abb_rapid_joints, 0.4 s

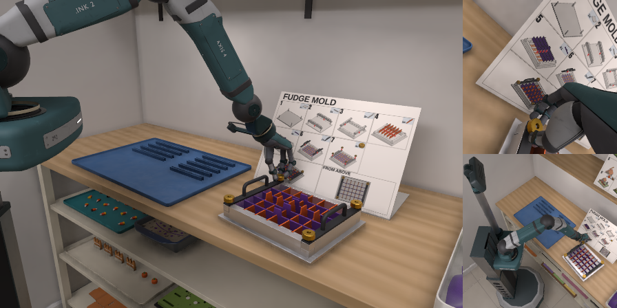R joints -23 58 91 -7 -10, 639 259 914, 6 -9 -99, 86 52 0, 17, tips 10 29 124, 25 59 125, 5 62 125. Torso joints 780. Base. Camera 437 -696 1309, 6 94 -33, 100 -7 0
MoveAbsJ [-23.3,58.4,91.3,-7.3,-9.8], vmax, fine, tool0;
g_MoveTo 16.7;
Set_thumb [9.6,29.3,123.9];
Set_index [24.9,59.4,125.3];
Set_middle [5.1,62.4,124.6];
Set_torso [779.8];
Set_base [0.0,0.0,0.0];

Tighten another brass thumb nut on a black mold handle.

MoveAbsJ [-22.2,58.3,91.9,-7.3,6.7], vmax, fine, tool0;
g_MoveTo 0.6;
Set_thumb [20.8,68.8,104.6];
Set_index [20.3,39.9,116.8];
Set_middle [5.2,44.6,116.0];
